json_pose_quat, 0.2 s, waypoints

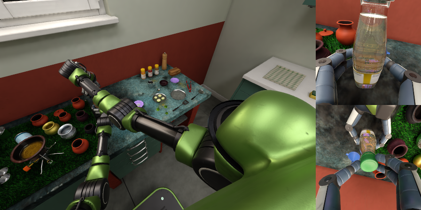R 818 -42 180, 19 12 -97, -49 87 1, 27, tips 0 -22 144, 12 21 146, -12 21 146. L 820 -41 67, 94 25 -25, 26 -97 0, 46, tips 0 31 145, 12 -32 146, -12 -32 146. Camera 98 -46 701, 55 -40 -74, -58 -81 0
{"right": {"position": [0.818, -0.042, 0.180], "rotation": [0.109, -0.251, 0.961, 0.036], "gripper": 0.027, "thumb": [0.000, -0.022, 0.144], "index": [0.012, 0.021, 0.146], "middle": [-0.012, 0.021, 0.146]}, "left": {"position": [0.820, -0.041, 0.067], "rotation": [0.078, -0.782, -0.103, -0.609], "gripper": 0.046, "thumb": [0.000, 0.031, 0.145], "index": [0.012, -0.032, 0.146], "middle": [-0.012, -0.032, 0.146]}}

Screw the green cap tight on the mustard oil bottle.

{"right": {"position": [0.818, -0.041, 0.180], "rotation": [0.111, -0.124, 0.986, 0.015], "gripper": 0.012, "thumb": [0.000, 0.002, 0.134], "index": [0.012, 0.003, 0.140], "middle": [-0.012, 0.002, 0.139]}, "left": {"position": [0.820, -0.041, 0.059], "rotation": [0.081, -0.787, -0.100, -0.604], "gripper": 0.031, "thumb": [0.000, 0.008, 0.138], "index": [0.012, -0.010, 0.139], "middle": [-0.012, -0.011, 0.141]}}
